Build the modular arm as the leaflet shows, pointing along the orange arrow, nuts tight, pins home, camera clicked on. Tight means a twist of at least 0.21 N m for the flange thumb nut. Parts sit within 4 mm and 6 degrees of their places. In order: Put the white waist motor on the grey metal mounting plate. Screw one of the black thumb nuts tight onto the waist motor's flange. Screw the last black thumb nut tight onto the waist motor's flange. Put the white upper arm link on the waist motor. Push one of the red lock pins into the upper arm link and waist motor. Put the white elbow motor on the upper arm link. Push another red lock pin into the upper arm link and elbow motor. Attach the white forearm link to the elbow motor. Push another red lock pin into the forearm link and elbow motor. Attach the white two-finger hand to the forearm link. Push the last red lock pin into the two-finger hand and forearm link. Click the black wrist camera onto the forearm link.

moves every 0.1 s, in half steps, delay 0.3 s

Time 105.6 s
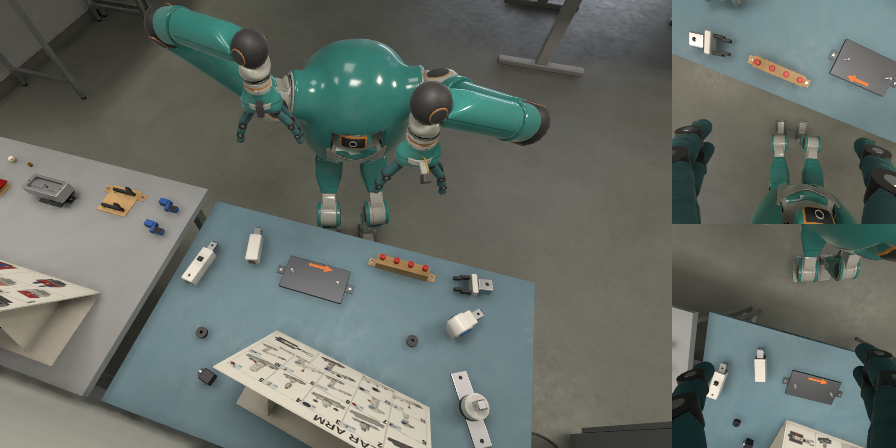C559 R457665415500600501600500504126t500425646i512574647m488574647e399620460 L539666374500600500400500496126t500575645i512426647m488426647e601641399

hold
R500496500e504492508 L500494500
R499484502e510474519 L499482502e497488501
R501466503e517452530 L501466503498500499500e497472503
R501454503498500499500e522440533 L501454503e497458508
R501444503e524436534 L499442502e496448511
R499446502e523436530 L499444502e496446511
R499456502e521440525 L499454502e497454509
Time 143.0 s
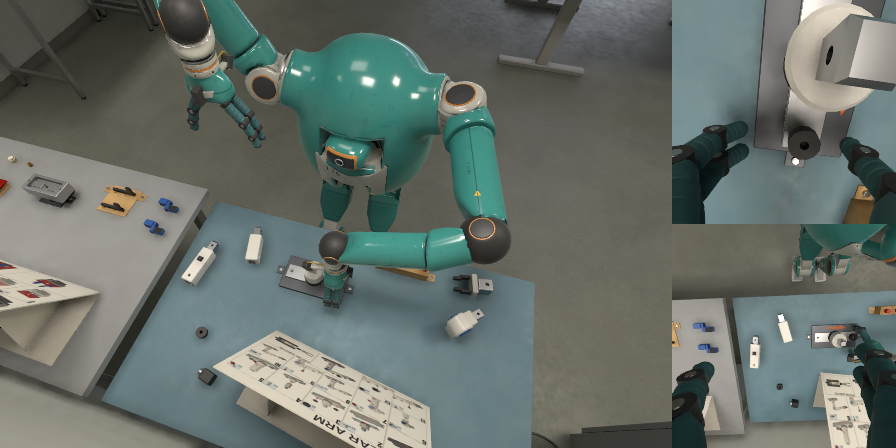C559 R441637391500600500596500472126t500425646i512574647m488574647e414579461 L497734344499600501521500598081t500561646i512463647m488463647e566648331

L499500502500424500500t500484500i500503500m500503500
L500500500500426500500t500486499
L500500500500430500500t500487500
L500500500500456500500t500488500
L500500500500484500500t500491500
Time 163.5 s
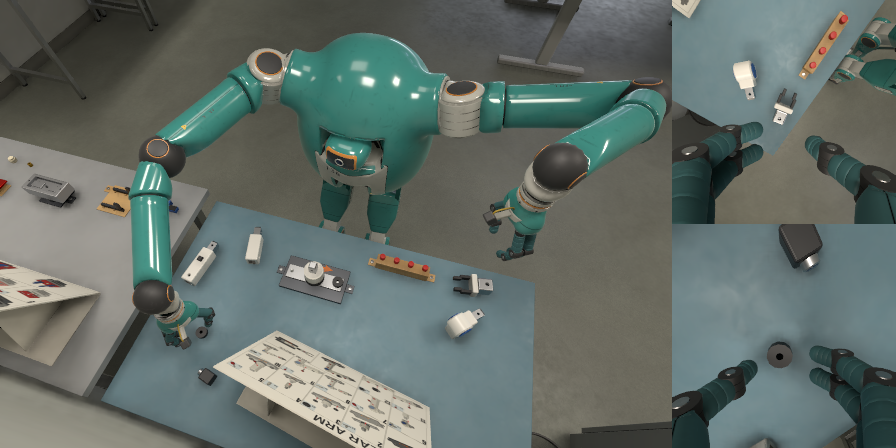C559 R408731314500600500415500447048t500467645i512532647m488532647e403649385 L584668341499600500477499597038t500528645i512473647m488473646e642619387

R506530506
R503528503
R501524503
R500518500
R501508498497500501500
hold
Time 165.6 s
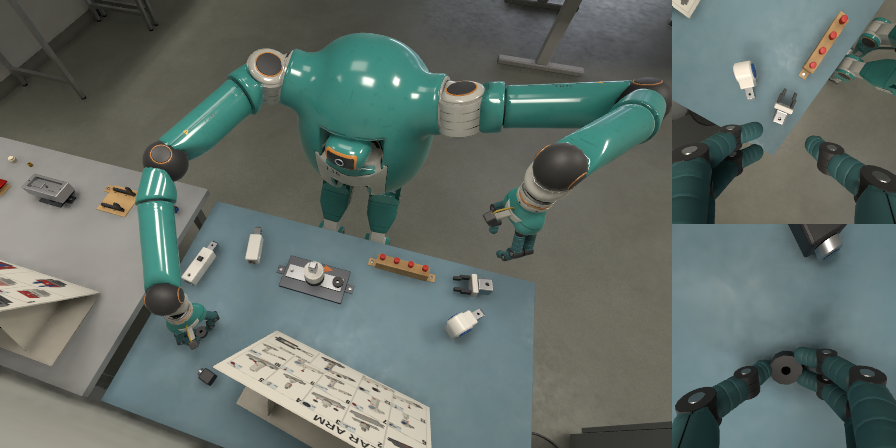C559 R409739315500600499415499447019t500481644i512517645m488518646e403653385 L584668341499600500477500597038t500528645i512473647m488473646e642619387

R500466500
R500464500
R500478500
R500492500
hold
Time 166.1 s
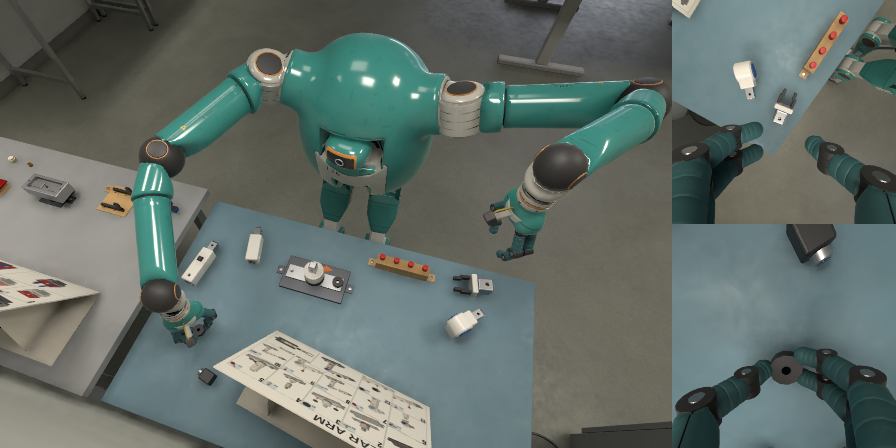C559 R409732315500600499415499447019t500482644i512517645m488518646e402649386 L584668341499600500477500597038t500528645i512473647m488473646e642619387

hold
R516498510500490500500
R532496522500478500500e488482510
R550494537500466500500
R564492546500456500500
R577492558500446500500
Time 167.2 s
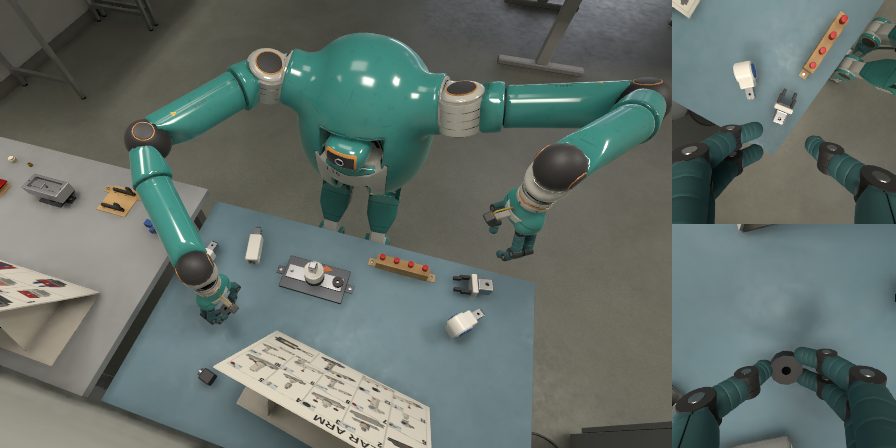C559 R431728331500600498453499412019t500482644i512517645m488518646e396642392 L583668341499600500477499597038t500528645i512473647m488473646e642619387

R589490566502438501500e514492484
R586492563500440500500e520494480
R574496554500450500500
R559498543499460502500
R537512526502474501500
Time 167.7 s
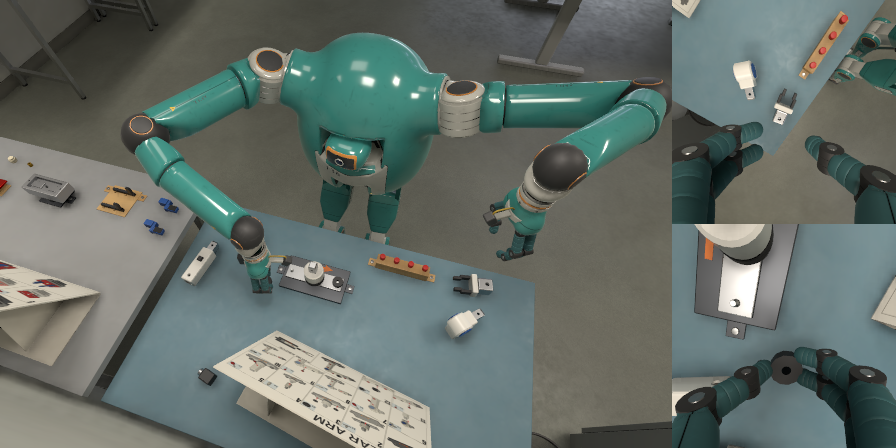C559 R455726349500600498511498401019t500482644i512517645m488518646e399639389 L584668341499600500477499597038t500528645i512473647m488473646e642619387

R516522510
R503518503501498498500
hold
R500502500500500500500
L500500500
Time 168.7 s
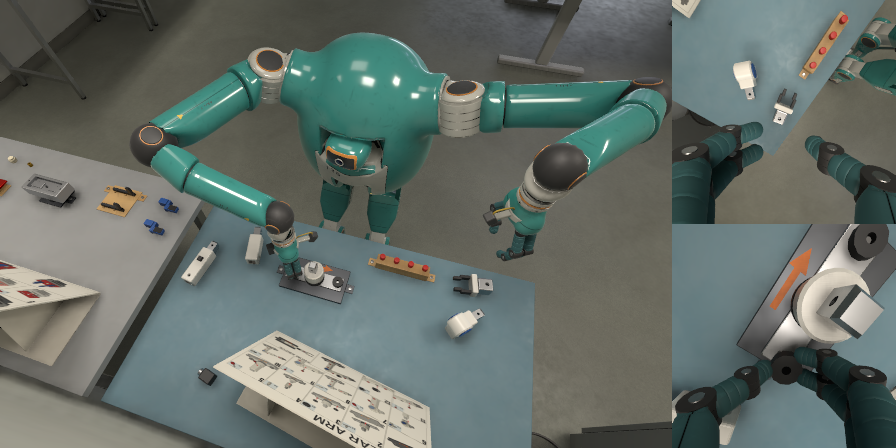C559 R466728357500600498536498407019t500482644i512517645m488518646e402641386 L584668341499600500477500597038t500528645i512473647m488473646e642619387

R499510502497500501500
R500508500
R500508500
R500510500
R500510500
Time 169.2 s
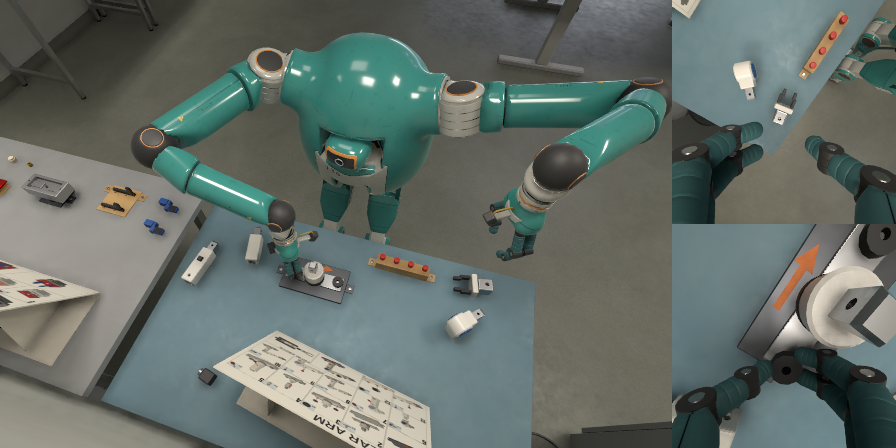C559 R466731358499600495537496407019t500482644i512517645m488518646e402643386 L583668341499600500477499597038t500528645i512473647m488473646e642619387

R500510500t500526487i500479492m500476489
hold
hold
R503502499500528500500
R503500499500556500500
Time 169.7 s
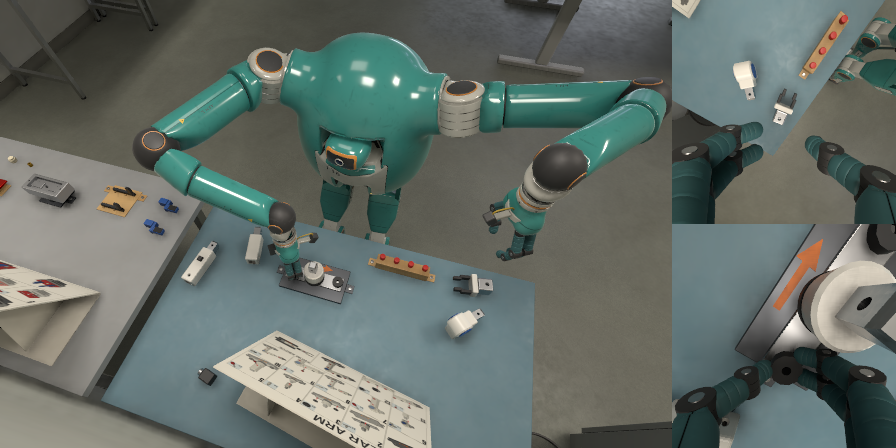C559 R465733359499600495537496407019t500482644i512517646m488518646e402644386 L583668341499600500477500597038t500528645i512473647m488473646e642619387

R504500499501576498500e504508495
R504502499501584498500
R504502499500582500500
R504502499500568500500
R504502501500542500500
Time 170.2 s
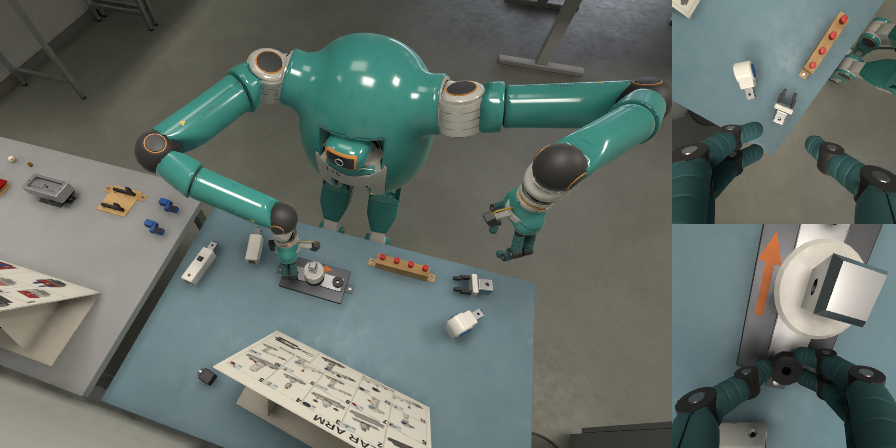C559 R466733358497600497487496401019t500482644i512517646m488518646e403646385 L583668341499600500477499597038t500528645i512473647m488473646e642619387

hold
hold
hold
R502502501t500514494i500489496m500487495
R501502498t500499500i500499500m500499500
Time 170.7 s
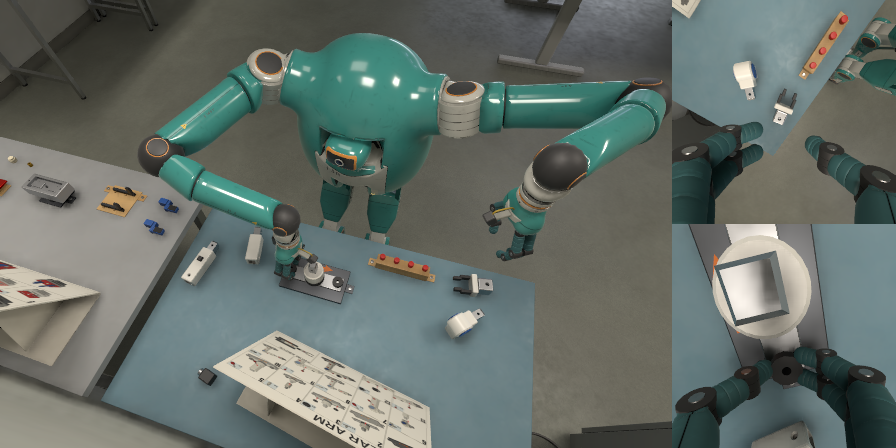C559 R466733358495600497456495411019t500482644i512517646m488519646e403648384 L583668341499600500477500597038t500528645i512473647m488473646e642619387

R497502490501500498500t500499500i500501500m500501500
R493502483501500496500t500498500i500502500m500503500
R489502477501500496500t500498500i500504500m500504500
R484502473501500496500t500495500i500510500m500509500
R483504470t500487500i500518501m500516501e499494502
R482504468501500498500t500479499i500524501m500523501
R483504470t500472497i500528500m500527500
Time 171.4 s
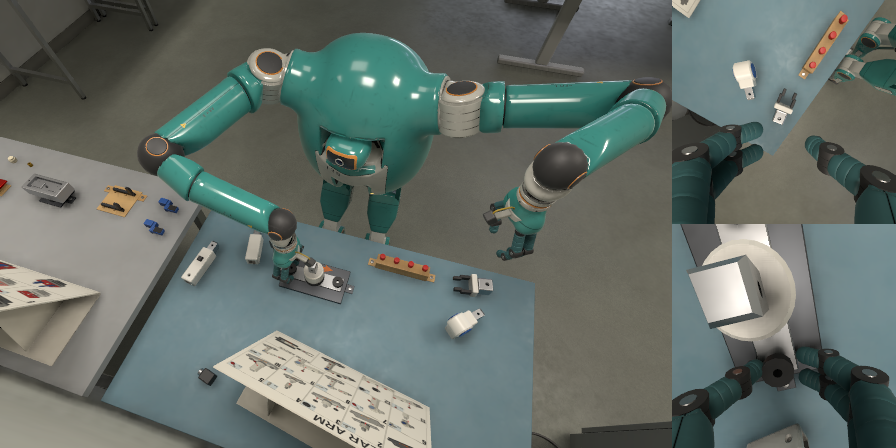C559 R465733355498600500455499411037t500469646i512522646m488523646e402648385 L584668341499600500477500597038t500528645i512473647m488473646e642619387

R486506474501498498500t500472497i500524500m500523500
R499502474t500478496m500515499
R512500472t500497500
R512498468498500499500t500508502
R501500468t500512504
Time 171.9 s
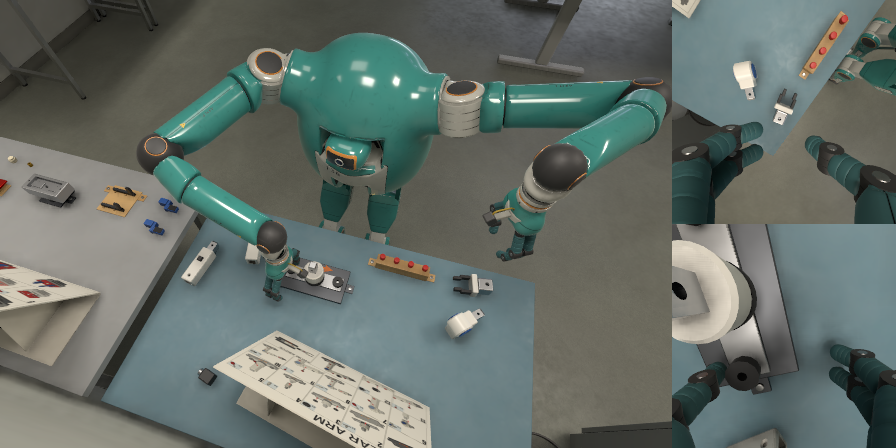C559 R462734348500600501456501410108t500431643i512556647m488555647e403648385 L583668341499600500477499597038t500528645i512473647m488473646e642619387

R489500473t500508502
R476500479t500507502
R466500488t500507501
R460502500t500506501
R460504517
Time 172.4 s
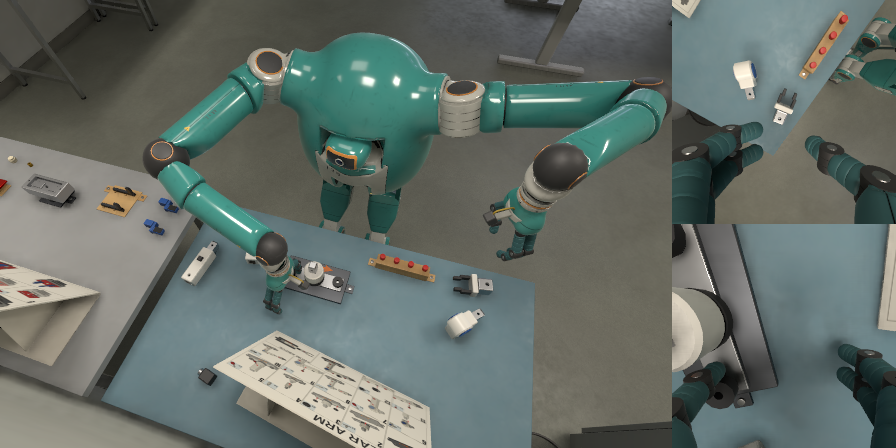C559 R462734340501600500455500411103t500438645i512558647m488558647e406649383 L584668341499600500477500597038t500528645i512473647m488473646e642619387

R470504530
R485504535t500496500
R500502536t500494499e488492510
R515502535t500491499
R528502529t500488498
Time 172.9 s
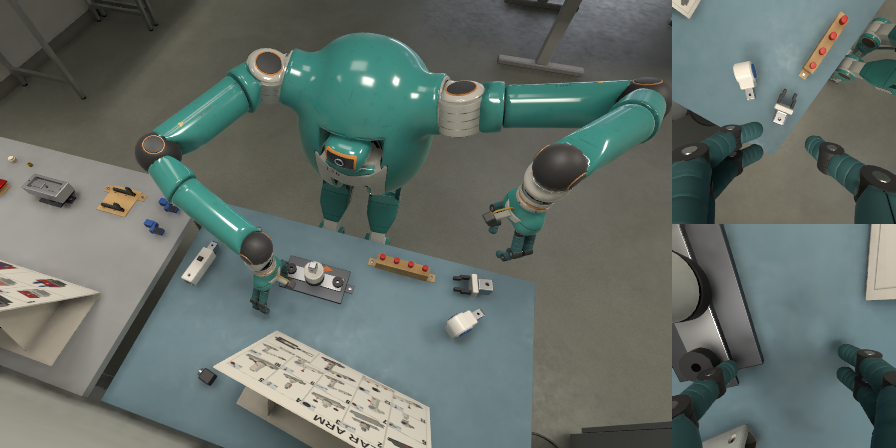C559 R454734343500600500455500411092t500449647i512558647m488558647e400648388 L583668341499600500477499597038t500528645i512473647m488473646e642619387

R541502517t500486498
R550500503t500485498
R548496483t500489498
R528498474
R512500472t500500499
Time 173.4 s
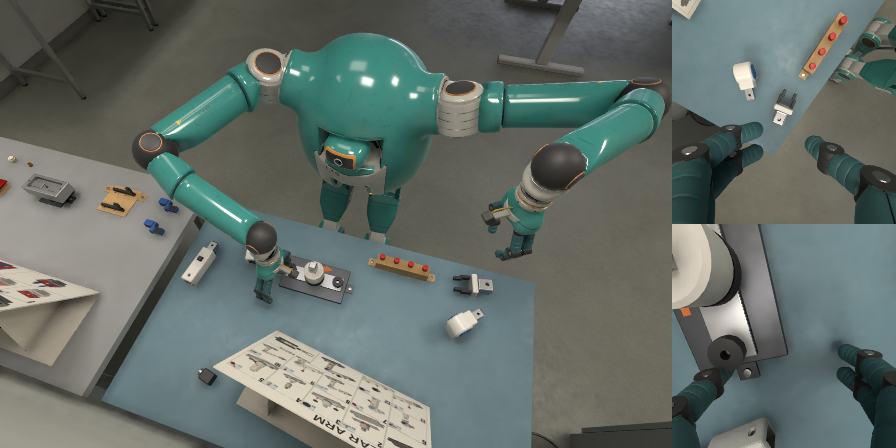C559 R460734349500600500457501410104t500437645i512558647m488558647e401648387 L583668341499600500477500597038t500528645i512473647m488473646e642619387

R499500472t500505501
R489500473t500507502
R477500477t500508502
R466500488t500509502
R459502502t500508502
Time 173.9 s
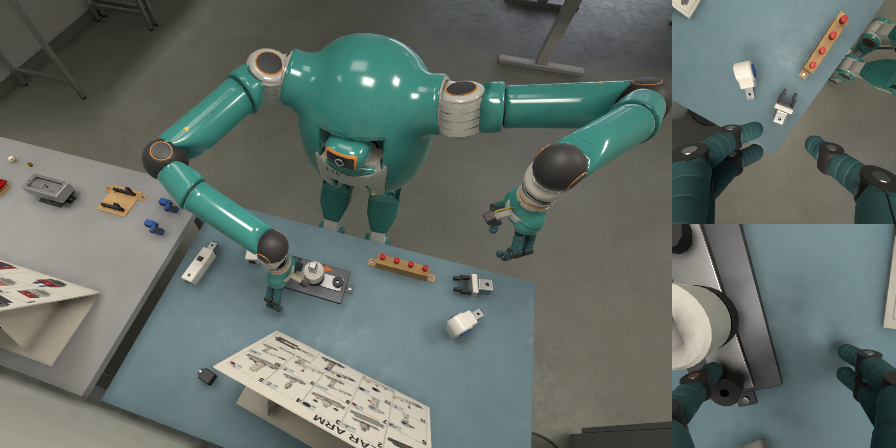C559 R463734342501600500456501410107t500434644i512558647m488558647e406649383 L584668341499600500477500597038t500528645i512473647m488473646e642619387

R460504517t500505501
R470504530e478490520
R488502534t500497499
R500502534t500495499
R516502533t500492499
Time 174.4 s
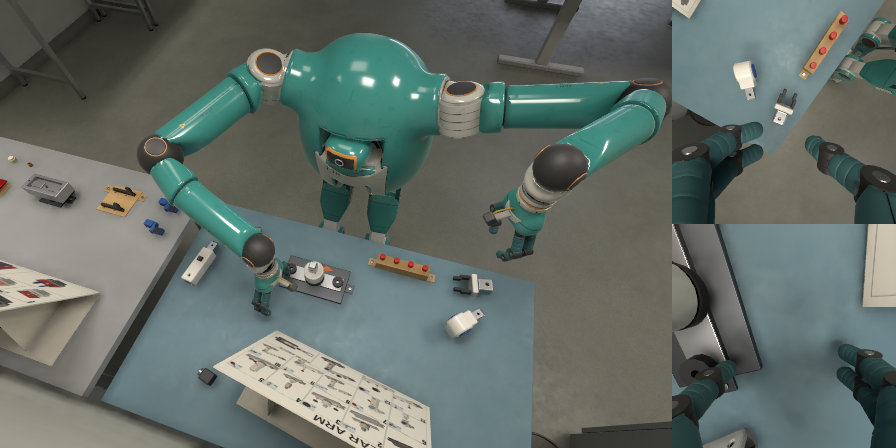C559 R455734342500600500455500411093t500448647i512558647m488558647e401648387 L583668341499600500477499597038t500528645i512473647m488473646e642619387

R528502529t500489499
R541502517t500486498
R548500502t500485498
R550498484t500488498
R531498473
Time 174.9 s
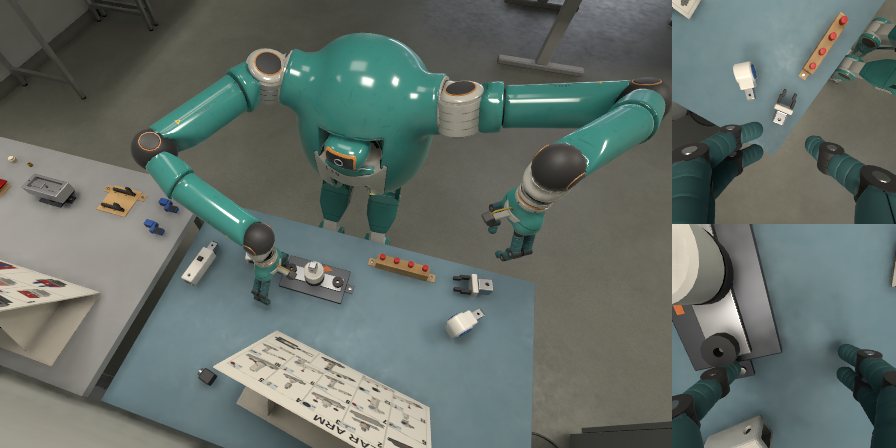C559 R456734349499600501457501410095t500446646i512558647m488558647e400648388 L583668341500600500477500597038t500528645i512473647m488473646e642619387

R513500471t500499500
R498500470t500504501
R486500474t500506501
R476500479t500508501
R466500488t500509502
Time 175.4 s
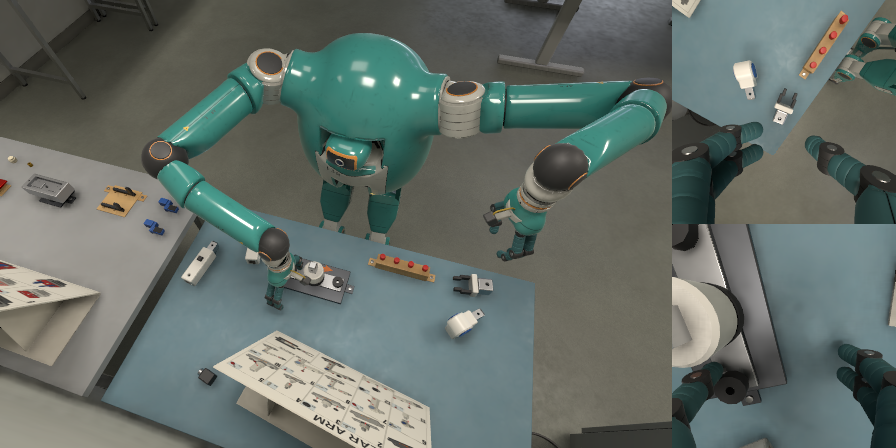C559 R463734343500600500456500410107t500434644i512558647m488558647e406649383 L583668341499600500477500597038t500528645i512473647m488473646e642619387

R460502500t500509501
R460504517e478490520
R470504530
R488500534t500497500
R500502536t500495500
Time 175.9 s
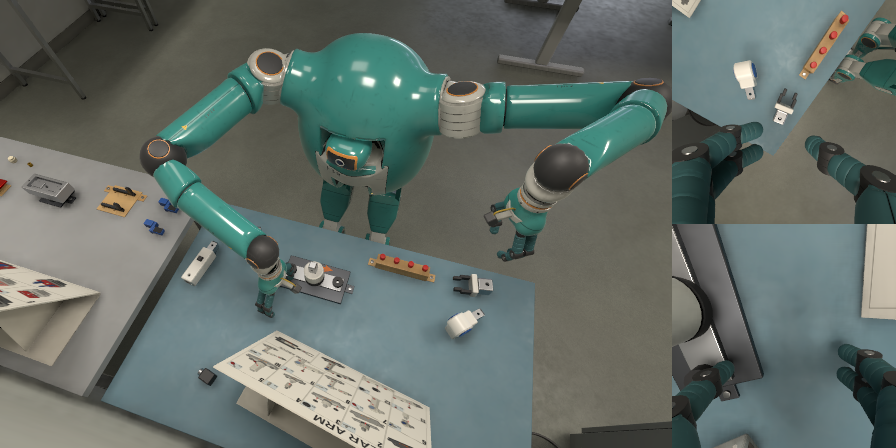C559 R456734341500600500455500411094t500447646i512558647m488558647e402648385 L583668341499600500477499597038t500528645i512473647m488473646e642619387

R514502533t500492500
R528502529t500488499
R541502517t500486498
R548500502t500484498
R548496483t500488498
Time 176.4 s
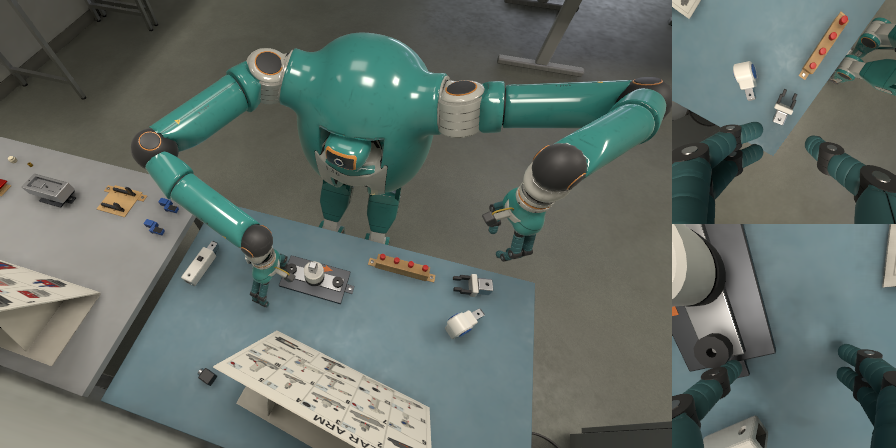C559 R455734348500600500456500410090t500451647i512558647m488558647e399647389 L583668341499600500477499597038t500528645i512473647m488473646e642619387

R529498472t500496499
R513500471t500499500
R500500470t500505501
R489500473t500507501
R476500479t500508501
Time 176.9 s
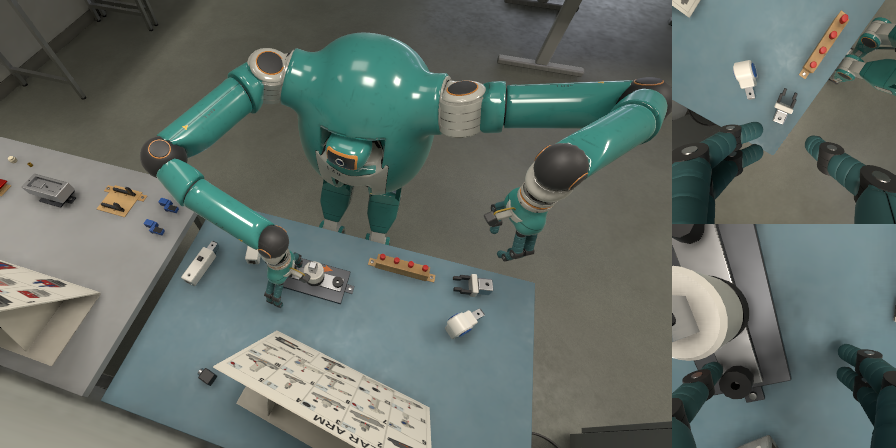C559 R464734345500600500456500410107t500434644i512558647m488558647e405649383 L584668341499600500477499597038t500528645i512473647m488473646e642619387

R466500488t500509502e488490509
R460502500t500508501
R460502517t500505501
R470504530
R488502534t500498500
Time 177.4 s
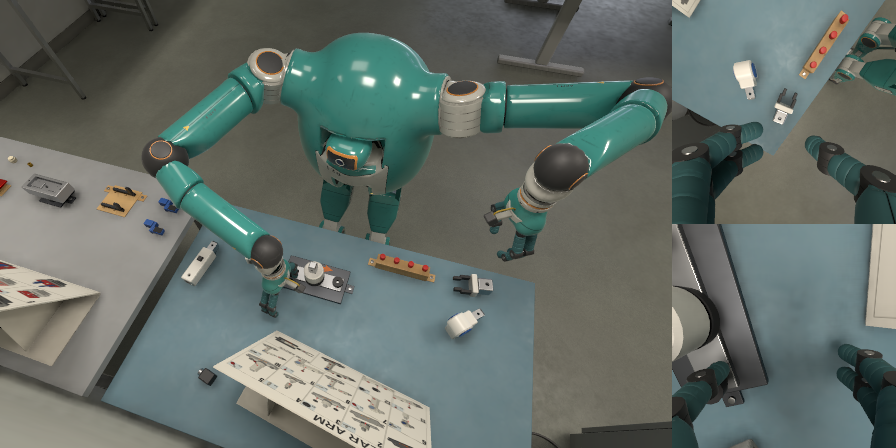C559 R459734339501600500454500411097t500444646i512558647m488558647e404648384 L584668341499600500477499597038t500528645i512473647m488473646e642619387

R500502536t500495499
R514502533t500492499
R528502527t500488499
R541500517t500486499
R547498504t500484498
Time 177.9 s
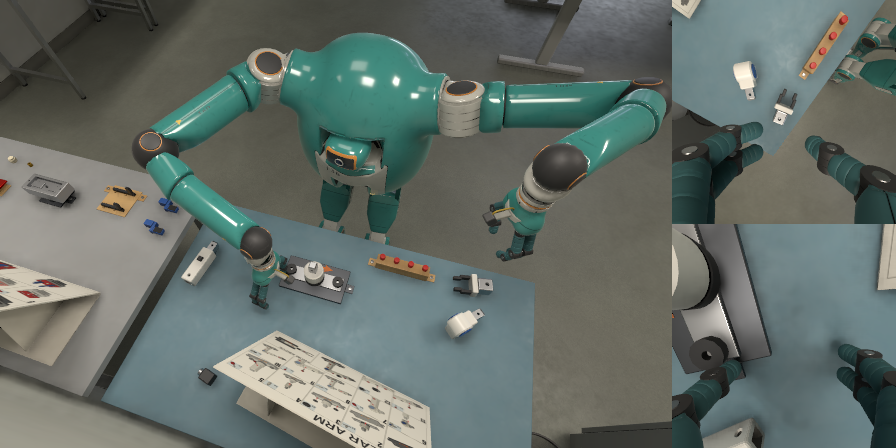C559 R454734347500600500456500410089t500452646i512558647m488558647e399647389 L583668341499600500477499597038t500528645i512473647m488473646e642619387

R541496493t500487498
hold
Rt500502500
Rt500506501
Rt500506501
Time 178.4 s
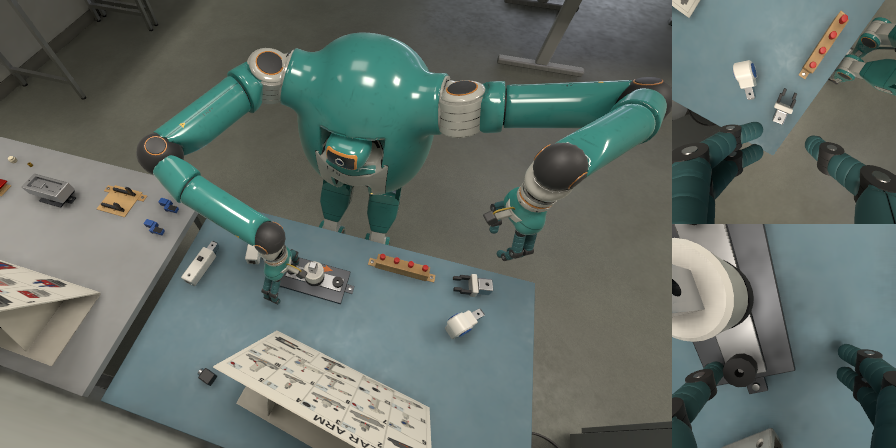C559 R462734348500600500456500410107t500434645i512558647m488558647e402648386 L584668341499600500477499597038t500528645i512473647m488473646e642619387

R502500501t500505501
R505500493t500505501
R512500483t500505501
R514500473t500506501
R506500466
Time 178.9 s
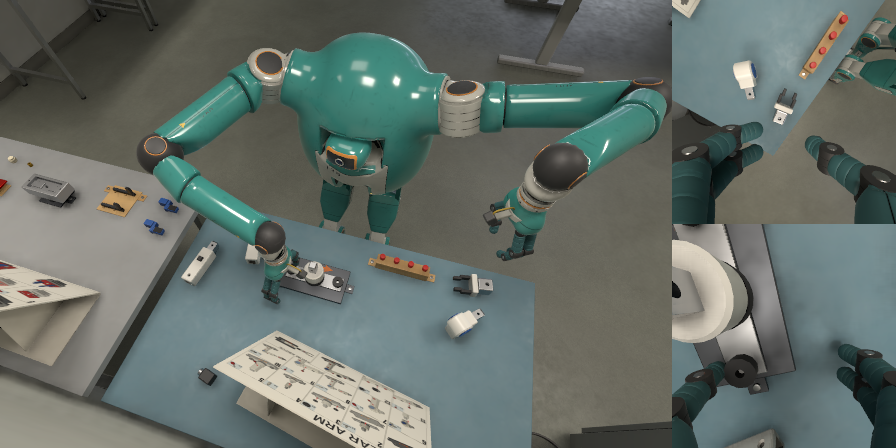C559 R462734348500600500456500410103t500438645i512558647m488558647e402649386 L584668341499600500477500597038t500528645i512473647m488473646e642619387

R493500468t500507501
R480500472t500508501
R469500480t500508501
R460500494t500507501e485490512
R461502509t500503500
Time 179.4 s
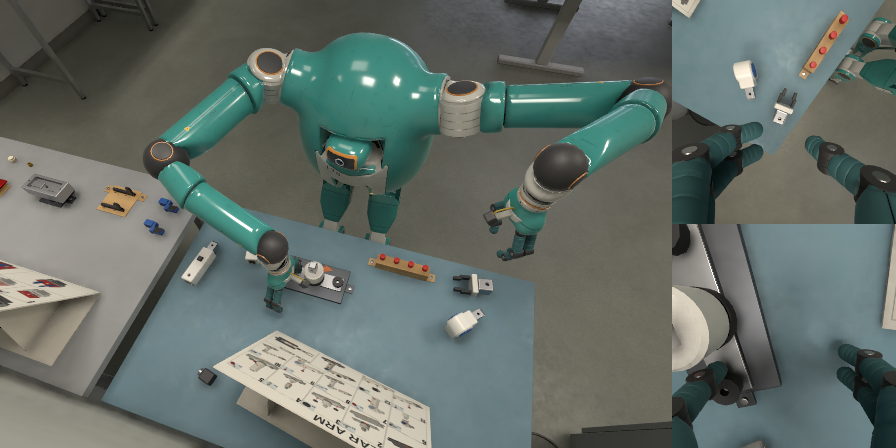C559 R463734341501600500455500411101t500440645i512558647m488558647e406650383 L584668341499600500477499597038t500528645i512473647m488473646e642619387

R471502521
R484502528t500497499
R493500531t500495499
R507502532t500493499
R521502529t500490499
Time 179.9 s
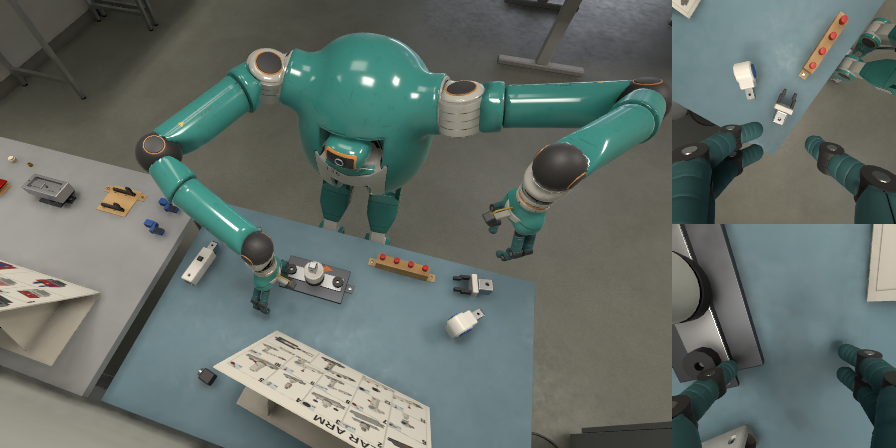C559 R454734343500600500455500411092t500449646i512558647m488558647e400648387 L583668341499600500477499597038t500528645i512473647m488473646e642619387

R533500520t500488499
R542498507t500487499
R545498488t500490499
R534498476
R519500471
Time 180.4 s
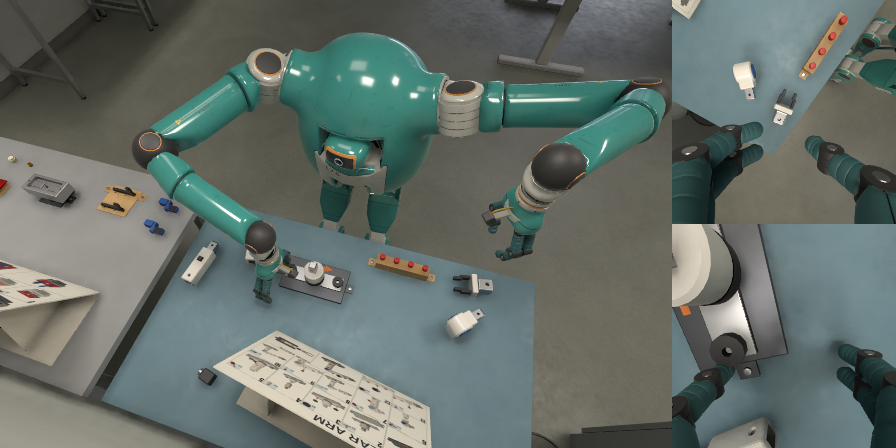C559 R458734350500600501457501410102t500439645i512558647m488558647e400648388 L583668341499600500477500597038t500528645i512473647m488473646e642619387

R507500469t500502500
R494500470t500505501
R482498474t500507501
R471500481t500508502e494490504
R462500495t500509502e485488512
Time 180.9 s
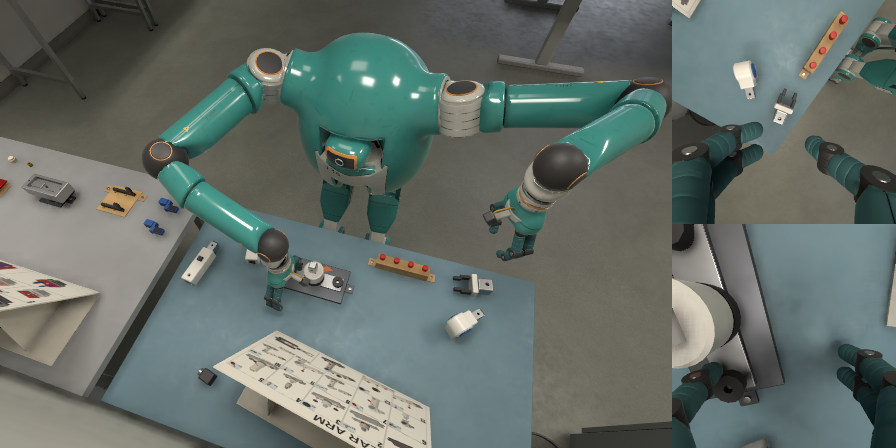C559 R463734343500600500456501410107t500434644i512558647m488558647e406650383 L584668341499600500477500597038t500528645i512473647m488473646e642619387

R461502507t500507501
R460502515t500506501
R456504520t500506501
R453506524t500504500
R454508534
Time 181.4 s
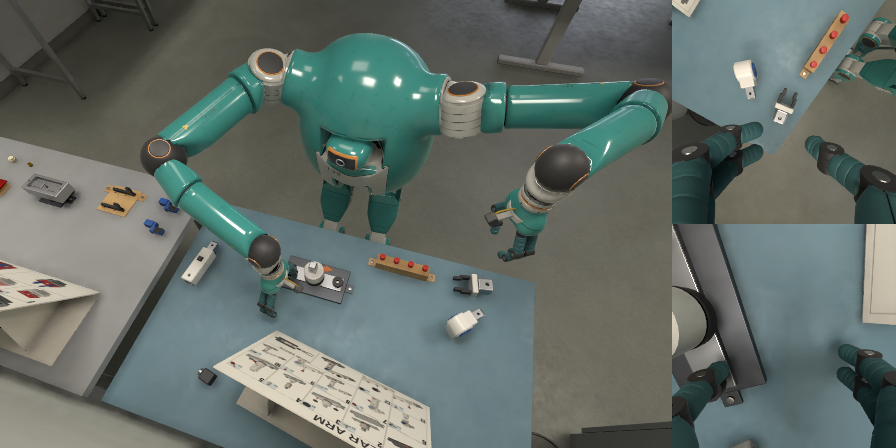C559 R460733339502600498452500412099t500441646i512558647m488558647e403648385 L584668341499600500477499597038t500528645i512473647m488473646e642619387

R459508549t500501499
R472508560t500498499
R520500544t500494499
R538500524t500495500
R544500507t500496500
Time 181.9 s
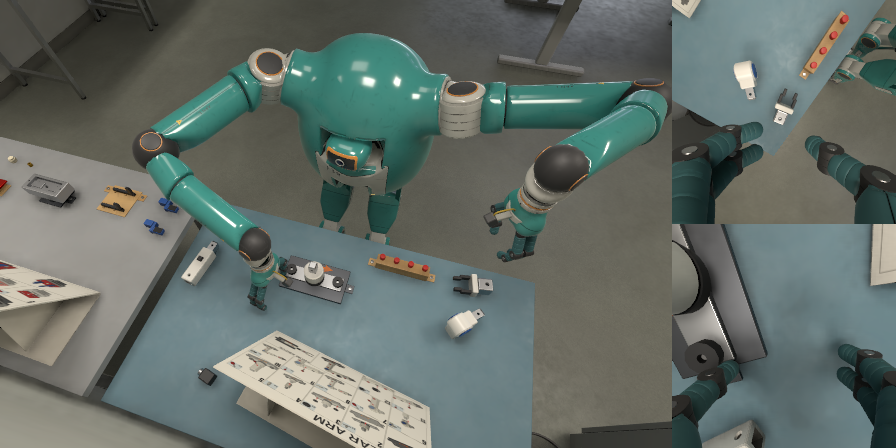C559 R453734347501600500453500412095t500446646i512558647m488558647e398648390 L583668341499600500477500597038t500528645i512473647m488473646e642619387

R534500500t500497500
R516500497
R504500499
Rt500501500
Rt500501500
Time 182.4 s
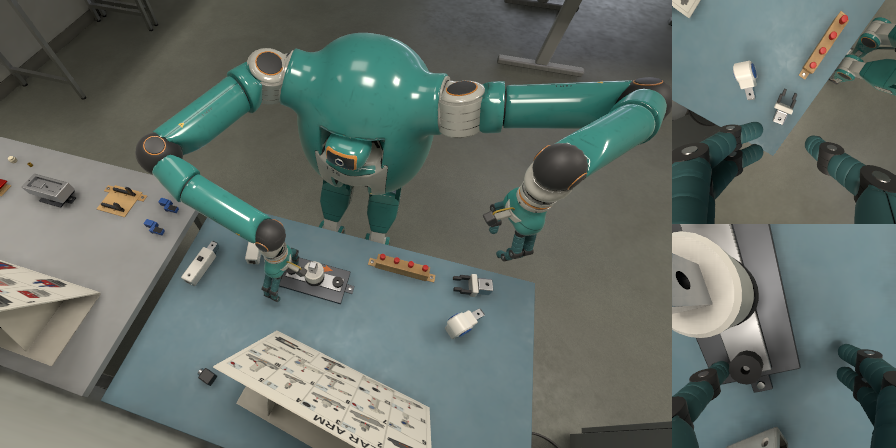C559 R462734350500600500456500410100t500440645i512558647m488558647e402649386 L583668341499600500477499597038t500528645i512473647m488473646e642619387

R501500504t500510500i500493500m500492500
R504500512t500512500i500489500m500488500
R508500518t500511500i500489500m500488500
R512502521t500507500i500489500m500488500
R511502523t500504500i500489500m500488500e503496497
R513502524t500504500i500489500m500488500
